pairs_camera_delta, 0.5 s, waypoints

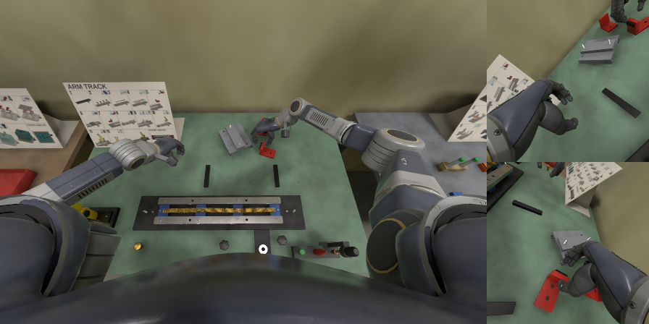R 87 -93 801, -4 57 82, -94 -29 16, 38, tips 15 21 124, 24 73 125, 6 73 126, -10 40 66, -21 39 59. L -267 -17 703, 0 47 88, -25 86 -45, 37, tips 15 -21 125, 24 -72 125, 6 -73 125, -10 -40 66, -22 -39 59. Base. Head 0 62. Camera 746, 0 -47 -88

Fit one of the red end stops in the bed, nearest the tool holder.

R: position x=+3 y=+15 z=+31 grip=-1 thumb thumb_x=+0 thumb_y=+0 thumb_z=+0 index index_x=+0 index_y=-1 index_z=+0 middle middle_x=+0 middle_y=+0 middle_z=+0 ring ring_x=+0 ring_y=+0 ring_z=+0 little little_x=+0 little_y=+0 little_z=+0 | L: position x=+0 y=+0 z=+0 rotation rx=+0.0 ry=-0.1 rz=+0.0 grip=+1 thumb thumb_x=+0 thumb_y=+0 thumb_z=-1 index index_x=-1 index_y=+0 index_z=+0 middle middle_x=+0 middle_y=+0 middle_z=+0 ring ring_x=+0 ring_y=+0 ring_z=+0 little little_x=+0 little_y=+0 little_z=+0 | base forward=+0 left=+0 turn_left=+0.0 | head pan=+0.0 tilt=-0.1
